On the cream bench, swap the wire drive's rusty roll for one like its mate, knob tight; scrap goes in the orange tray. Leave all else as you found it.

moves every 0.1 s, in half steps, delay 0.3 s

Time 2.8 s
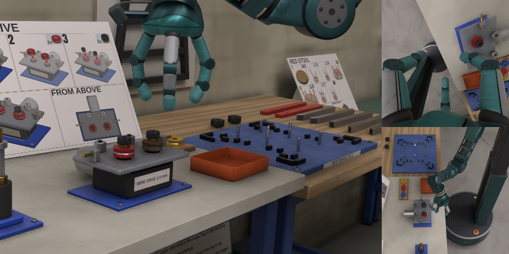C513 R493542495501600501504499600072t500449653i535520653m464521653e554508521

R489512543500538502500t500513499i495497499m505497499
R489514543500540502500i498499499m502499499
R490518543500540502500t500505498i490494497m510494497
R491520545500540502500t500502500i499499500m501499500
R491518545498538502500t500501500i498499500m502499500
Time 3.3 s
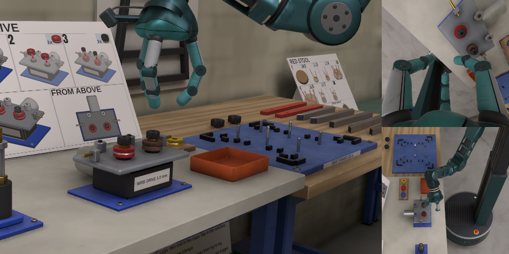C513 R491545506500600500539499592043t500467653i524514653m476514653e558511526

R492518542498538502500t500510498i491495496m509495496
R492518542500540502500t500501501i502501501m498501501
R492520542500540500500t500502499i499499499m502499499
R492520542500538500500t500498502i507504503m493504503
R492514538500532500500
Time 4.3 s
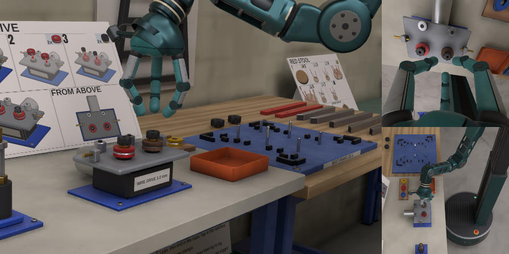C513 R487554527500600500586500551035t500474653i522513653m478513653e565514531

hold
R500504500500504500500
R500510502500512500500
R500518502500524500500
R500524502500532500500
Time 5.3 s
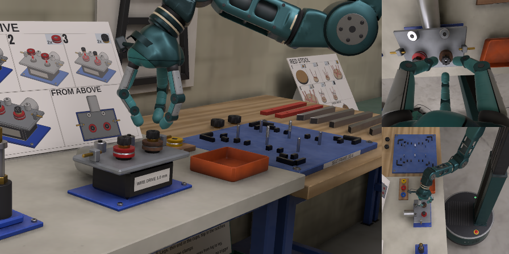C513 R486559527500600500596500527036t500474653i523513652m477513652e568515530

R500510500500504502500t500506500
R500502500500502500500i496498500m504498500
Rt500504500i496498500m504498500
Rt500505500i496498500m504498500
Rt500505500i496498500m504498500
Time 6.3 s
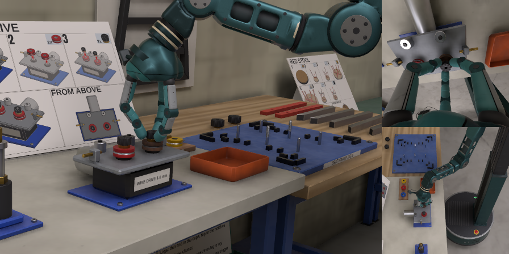C513 R486565528500600500598500518021t500482653i517510653m484509653e569516529

R498500500498382500500t500523488i473485482m524486483
R498500500498382500500
R498500500500382500500i473485482
R498500500500382500500t500519489i475485483m522488485
R498500500500402498500t500510496i487493494m511494494
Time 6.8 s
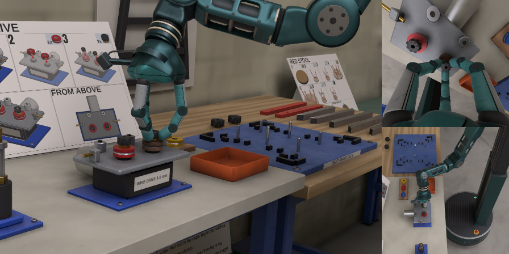C513 R487565528500600500543500590016t500485652i516509652m487508651e561512533

R496500499500434498500t500499500i500500501m501500500
R496498499500468498500t500499500i501500500m499500500
R496500499500498500500t500498500i501501500m499500500
R498502498502538500500t500498499i502501499m499500499
R498502500502580500500t500497499i503502499m499501499
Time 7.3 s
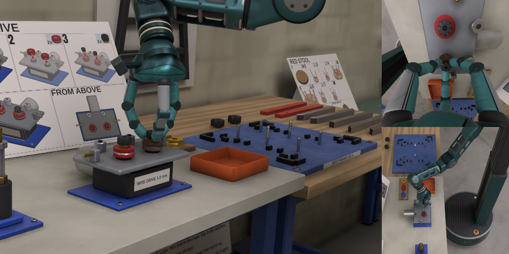C513 R487565528500600499465500594019t500483653i517510653m485509652e547503536

R500502500502608500500t500493500i504502500m496502500
R502500500500618500500m495503500
R502500500500618502500
R502500500500618502500t500500501i499500500m499500500
R502500500500618502500t500505500i496497500m503498500
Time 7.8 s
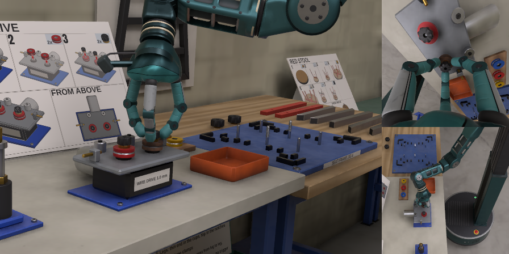C513 R486565528501600500520500598028t500478652i520512652m481511652e553508535

R500500500500616502500
R498498500500592502500t500506500i496497500m503498501
R498498498500556502500t500505500i495497500m504498500
R500500500502524500500t500505500m504498500
Rt500501500i499500500m505497500
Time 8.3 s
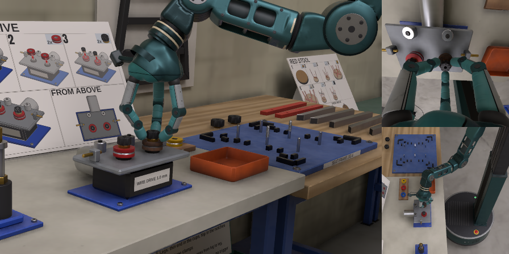C513 R486565528500600499594500533025t500480652i518510653m481511652e568515531

R502502500502494500500i500500499
R502502500500488500500t500507497i491495496m506496497
R502502502500460500500t500515493i481489490m514492491
R502502502500420498500t500518491i477486486m519489487
R500502502500392498500
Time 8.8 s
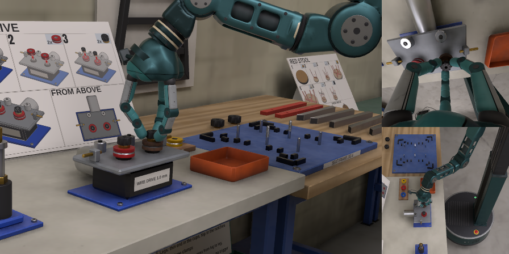C513 R486564528500600500598500520020t500482653i517510653m485509653e569516529

R500500502500382500500t500519490i476486484m520488487
R500500502498380500500t500520489i473484482m522487485
R500500502498380500500t500521488i472483481m524487484
R498500500498382498500
R498500500500382498500t500520489i473484482m523487485
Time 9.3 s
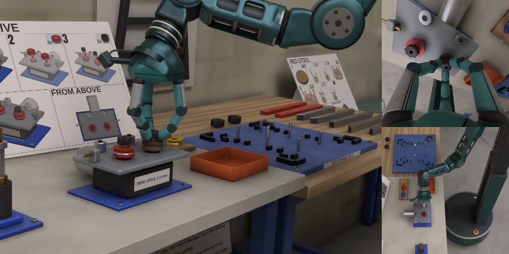C513 R487565528500600501556499583016t500484652i516509653m486508652e563513533

R498500500500406498500t500510496i486492493m512493494
R498498500498442498500t500499500i500500501m501500500
R498500498498480500500t500499500i501500500m499500500
R498500498500504500500t500498500i501501500m499501500
R498500500502538500500t500498499i502501499m499501499
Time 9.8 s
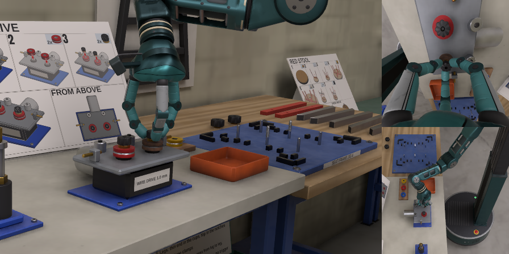C513 R487565528500600500468500595017t500484652i516509653m486508652e547504536

R498500500500580500500t500497499i503501499m498501499
R498502502500608500500t500493500i504503500m495503500
R502500500500616500500m494504500
R502500500500618500500i502501500m496502501
R502500498500618502500t500500501i499499499m499500500
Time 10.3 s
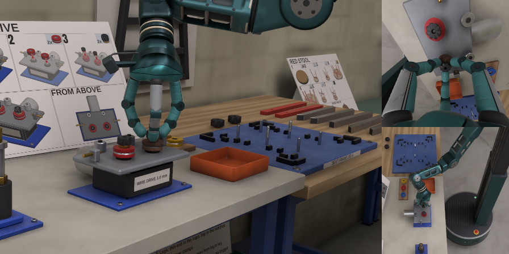C513 R486565528500600500500500600024t500480652i519511652m483510652e550506536

R502500500500618502500t500505500i495497499m503498500
R500500498500616502500i496497500m504498500
R500500498500592502500t500506499m504498500
R498500498500556502500t500505500i496498500m504498500
R500500500500524500500t500505500i498499500m504498500
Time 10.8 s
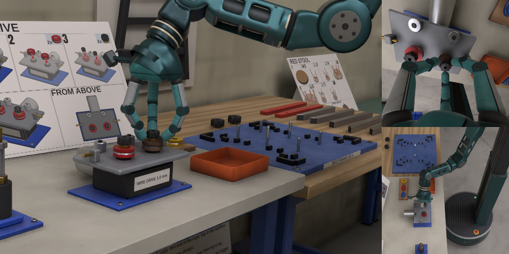C513 R487565528500600500586500551028t500478653i519511652m480512652e566514532

Rt500499500i500500499m504498500
R502502500502496500500m504498500
R502502500502488500500t500505498i493496497m505497498
R502500500500460500500t500514494i484491492m514492492
R502500502500420498500t500514494i483490492m514492491
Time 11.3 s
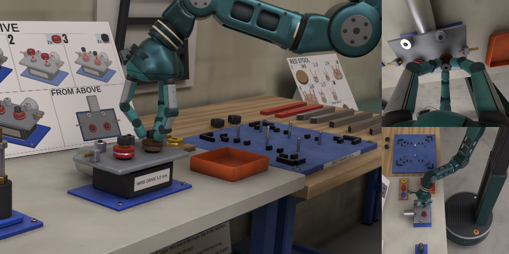C513 R486564528500600500598500517021t500482653i517510653m484509653e569516529

R502500502500392500500t500515493i481489490m516491490
R500500502500382500500t500517492i479488488m518490489
R500500502498382500500t500518491i477487486m520488487
R500500502498382498500t500520489i474485483m523487484
R498500502500380498500t500520489i473485482m524487484
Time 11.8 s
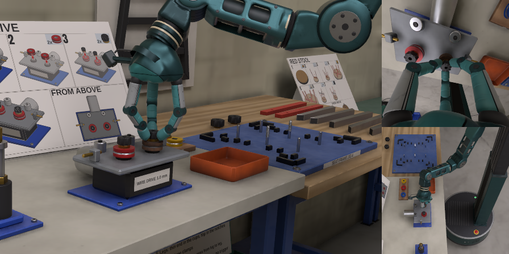C513 R487565527500600501572500569017t500484652i516509652m486508651e566514532

R498500502500380498500t500519490i474485483m523487485
R498498500500406498500t500509496i487493494m511494494
R498498500498444498500t500499500i500500501m500500501
R498498500500480500500i501501500m499500500
R498500500500504500500t500498500i502501500m499501500
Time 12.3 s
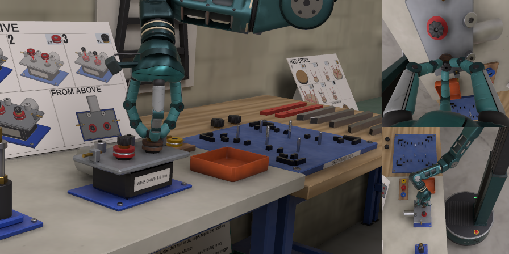C513 R487565528500600500477500597016t500485652i516509652m486508651e550505536

R498500500502540500500t500499499i502501499m499501499
R498500500502580500500t500497499i503502499m498501499
R498500502500608500500t500494500i504502500m495503500
R502500502498618500500m494503500
R502500500500618500500
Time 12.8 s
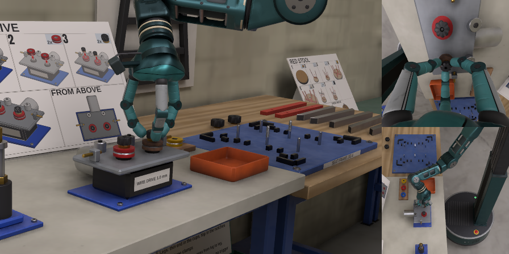C513 R487564528500600500480500598023t500481652i518510652m483510652e547504536

R504500497500618500500t500499500m499500500
R502500498500618502500t500504500i496498500m503498500
R500500498500618502500
R498500498500588502500t500504500m503498500
R498500498500542502500t500504500i496498500m503498500
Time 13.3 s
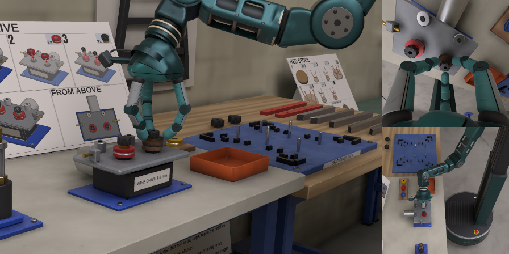C513 R487564528501600500574500567033t500476652i521512652m478513652e563513533

Rt500504500i496498500m503498500
Rt500504500i501500500m503498500
R502500500502500500500t500499500m504498500
Rt500499500m504498500
R502500500500490500500t500506498i492495497m506496497
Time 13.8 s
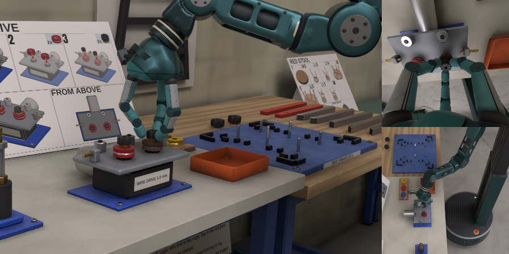C513 R486564528499600500597501524021t500482652i517510653m483510652e569516530

R500502500500450498500t500514494i483490492m512493492
R500502502500408498500t500512495i486492494m509494494
R500500502500386500500t500513494i485491492m511493493
R500500502498382500500t500514493i483490490m514492492
R500500502500382500500t500516492i480488489m516490490
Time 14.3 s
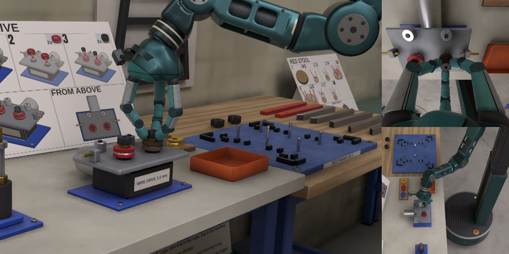C513 R486565528500600500590500544018t500483652i516509652m486508651e568515530

R498500502500382500500t500518491i478487487m519488488
R498500502500382498500t500520489i476485484m521487486
R496500501500390498500t500515492i482489489m516490490
R496500501500424498500t500504498i494497498m505497498
R496500501500462498500t500499500i501500500m499500500
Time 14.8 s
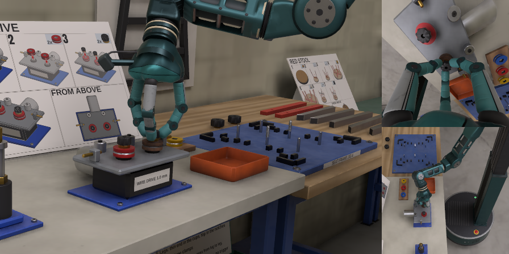C513 R487565528499600501507500600017t500484652i516509652m486508651e556509535

R496500499500494498500t500498500i502501500m499501500
R498500498500520500500t500498500i502501500m499501500
R498500500502560500500t500498500i502501500m499501500
R500502502502596500500t500495500i504502500m497502499
R502502502500614500500t500495500m496503500
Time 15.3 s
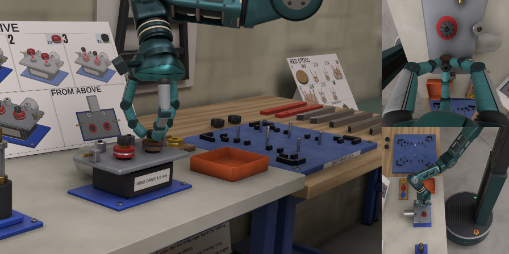C513 R487564527500600499465501594021t500482652i517510652m483510652e545502536

R502500500500618500500t500496500m495503500
R502498500500618502500m497501501
R500500500500618502500t500503501i498499501m502499501
R500500500500618502500i497498501
R500500498500608502500t500505500i496498500m504498500
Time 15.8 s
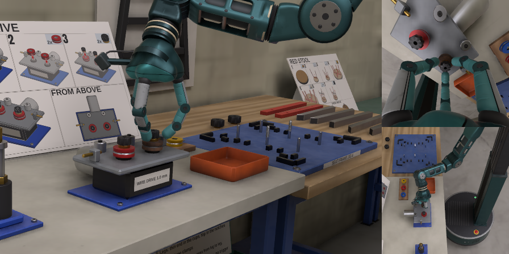C513 R486564528501600500549500587032t500476652i521512652m479512652e558511534

R500500498500574502500t500506500i495497500m505497500
R500500500500538502500t500506500i495497500m505497500
R500500500502514500500t500505500i499500500
R502502500502502500500t500500499
R502502500502492500500t500510495i488493493m511494494
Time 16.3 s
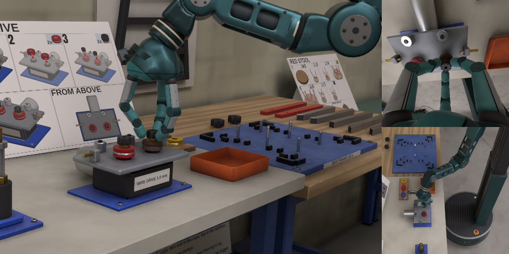C513 R486564528499600499598501521022t500482653i517510653m483510653e569516530

R502502500500476500500t500517491i478487487m520489488
R502502500500440498500t500518491i478487487m520489487
R504500499500404498500
R502500500500386498500
R502500500500382500500t500519490i477487486m522488486
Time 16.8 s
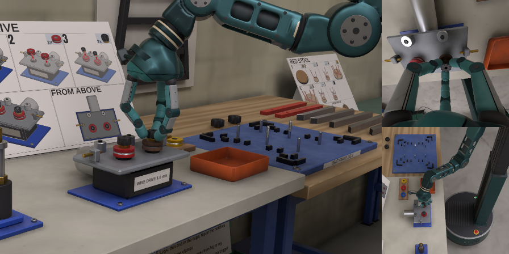C513 R486565528499600500596500529017t500484652i516509652m485508652e569516530

R502500500498380500500t500520489i475485484m524486484
R500500500498382498500t500521488i474485482m526485482
R500500500500382498500
R498500500500392500500t500515493i481489489m519489489
R498500500498426500500t500504498i494497497m506497497
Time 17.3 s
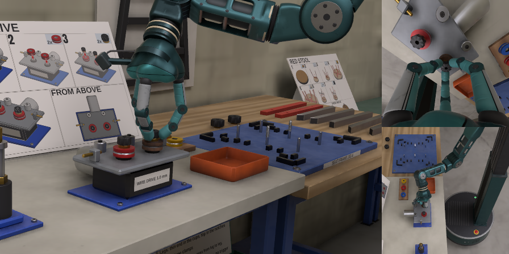C513 R486565527499600500527500596016t500485652i515509652m485509652e559511534

R498500500500462498500t500499500i501500500m499500500
R498500500500494500500t500498500i501501500
R500500500500520500500t500498500i502501500m499501500
R500502502500562500500t500498500i502501500m499501500
R500502502502596500500t500493500i505503500m495503500
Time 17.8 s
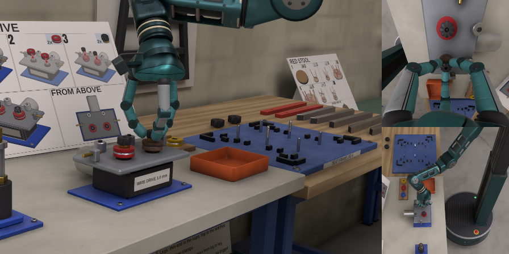C513 R487564527500600500462500593020t500483652i516509652m483510653e545502536

R502500500500614500500m495503499
R502498500500618502500i503502500m497502500
R502498500500618502500
R500500500500616500500t500504500i497498500m503499500
R500500500500616500500t500505500i496498500m504498500
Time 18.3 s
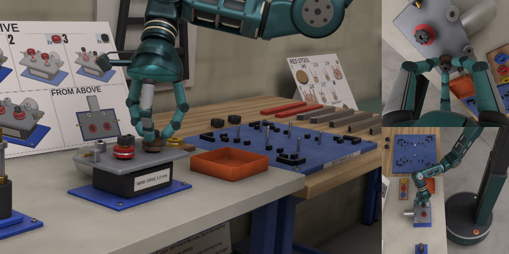C513 R486565528500600500530500595032t500476652i521512652m479512652e555509535

R500500498500608502500m504498500
R500500498501574504500t500505500i496498500m504498500
R500500498500540502500t500505500i496498500m504498500
Rt500505500i496498500m504498500
R500502500502500500500t500499500i500500499m504498500
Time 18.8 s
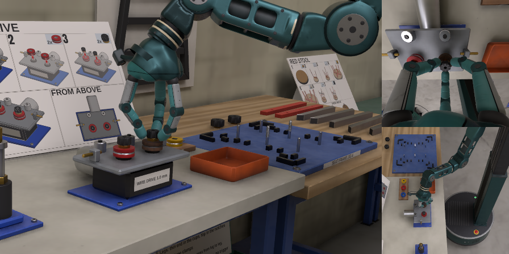C513 R486564528500600500596500527025t500480652i518510652m482511652e568515530

R500502500502490500500t500505498i494496497m505497498
R502502500500476500500t500512494i484491492m515492492
R500500500500442498500t500520490i476486486m522487485
R500500500500406498500t500516492i480489489m518490489
R500500500500386500500
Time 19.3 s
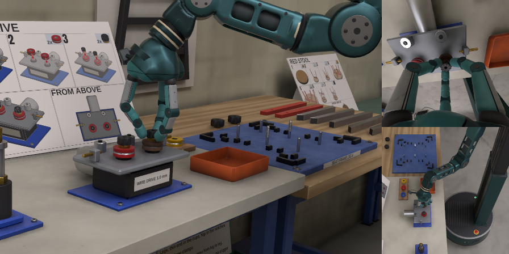C513 R486564528500600500598500522020t500483653i517510652m485509653e569516529

R500500500498382500500t500518491i479488487m519489488
R500500500498382500500t500520489i477486485m522487485
R500500500500382500500t500521488i474485483m524486483
R500500500500382500500
R498498500500390498500t500515492i481489489m518490489
